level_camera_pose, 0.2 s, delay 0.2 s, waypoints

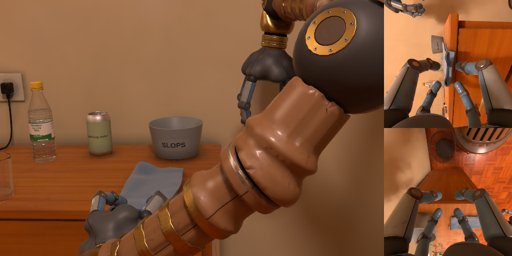R 159 253 1035, -14 99 1, -76 -10 -64, 50, tips 0 -35 179, 35 0 179, 0 35 179, -35 0 179. L -115 360 762, 9 11 99, 70 70 -14, 59, tips 0 39 179, 39 0 178, 0 -39 179, -40 0 179. Camera 369, -1 24 97, 100 3 0
R540563509486599501424490436050t500500500i500500500m500500500r500500500 L471590441509511599570570486059t500500500i500500500m500500500r500500500

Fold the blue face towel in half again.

R540565509486599501424490436050 L471592440509512599570570486059r501500500
